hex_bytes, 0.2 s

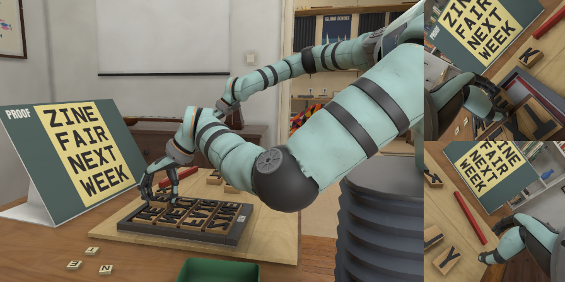R -13 191 1058, 1 100 0, -99 1 14, 50, tips 13 8 104, 17 71 105, 3 71 105. L -118 260 714, 0 100 -1, 96 0 -27, 39, tips 13 -13 105, 18 -64 105, 4 -65 105. Base. Camera 313, 0 17 99, 100 0 0

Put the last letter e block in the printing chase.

8008008008008008005E68008008008008008008008008007EC80C7FD800800800B26800800800800800800800800800800800800
